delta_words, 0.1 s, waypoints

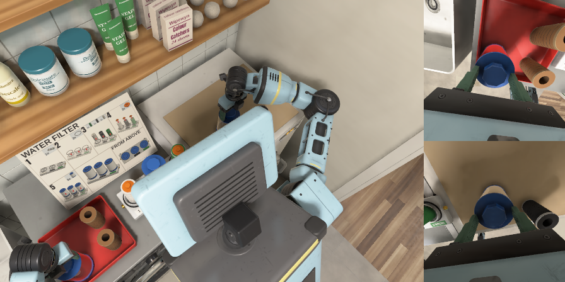R 131 1002 647, 0 100 0, 75 0 66, 74. L -402 1006 69, 0 100 0, 75 0 66, 66. Base. Camera 1164, 5 89 45, 100 -6 0

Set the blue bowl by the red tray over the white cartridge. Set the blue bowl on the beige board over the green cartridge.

R right 0 tipaway 0 close 40 L right 0 close 40 B499500500
